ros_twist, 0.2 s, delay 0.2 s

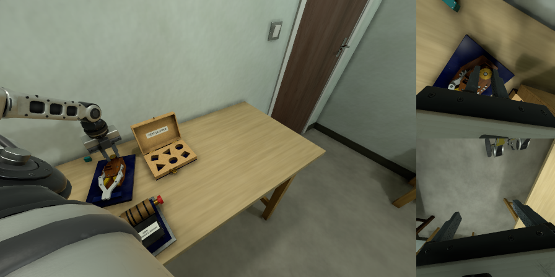R 302 -296 466, 0 0 -100, 0 100 0, 110. L 252 617 53, 0 0 -100, 97 -23 0, 24. Base. Head 34 42. Camera 109 47 538, 62 42 -66, 57 -82 0

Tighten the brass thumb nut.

right_twist: {linear: {x: 0.000, y: 0.000, z: 0.000}, angular: {x: 0.00, y: 0.00, z: 0.00}}
right_gripper: {position: 0.110}
left_twist: {linear: {x: 0.000, y: 0.000, z: 0.000}, angular: {x: 0.00, y: 0.00, z: -0.65}}
left_gripper: {position: 0.039}
cmd_vel: {linear: {x: 0.000, y: 0.000}, angular: {z: 0.00}}
head: {pan: 0.00, tilt: 0.00}
